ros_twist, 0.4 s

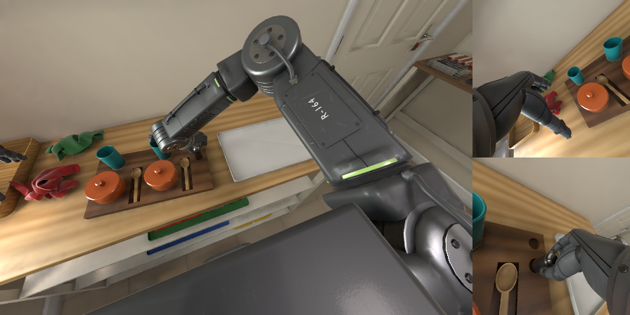R 519 -8 930, 0 0 -100, 76 -65 0, 14, tips 12 20 105, 13 57 105, 5 37 53, -9 35 47, -18 35 43. L 432 371 1110, 0 0 -100, -100 0 0, 81, tips 13 10 103, 18 -89 104, 3 -90 105, -11 -90 102, -24 -88 86. Base. Head -20 55. Camera 121 -22 1404, 54 -20 -82, -34 -94 0

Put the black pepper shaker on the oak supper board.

right_twist: {linear: {x: 0.007, y: -0.002, z: -0.017}, angular: {x: 0.00, y: 0.00, z: 0.00}}
right_gripper: {position: 0.000}
right_thumb: {thumb_x: 0.000, thumb_y: 0.000, thumb_z: 0.000}
right_index: {index_x: 0.000, index_y: 0.000, index_z: 0.000}
right_middle: {middle_x: 0.000, middle_y: 0.000, middle_z: 0.000}
right_ring: {ring_x: 0.000, ring_y: 0.000, ring_z: 0.000}
right_little: {little_x: 0.000, little_y: 0.000, little_z: 0.000}
left_twist: {linear: {x: 0.000, y: 0.000, z: 0.000}, angular: {x: 0.00, y: 0.00, z: 0.00}}
left_gripper: {position: 0.081}
left_thumb: {thumb_x: 0.000, thumb_y: 0.000, thumb_z: 0.000}
left_index: {index_x: 0.000, index_y: 0.000, index_z: 0.000}
left_middle: {middle_x: 0.000, middle_y: 0.000, middle_z: 0.000}
left_ring: {ring_x: 0.000, ring_y: 0.000, ring_z: 0.000}
left_little: {little_x: 0.000, little_y: 0.000, little_z: 0.000}
cmd_vel: {linear: {x: 0.000, y: 0.000}, angular: {z: 0.000}}
head: {pan: 0.00, tilt: 0.00}
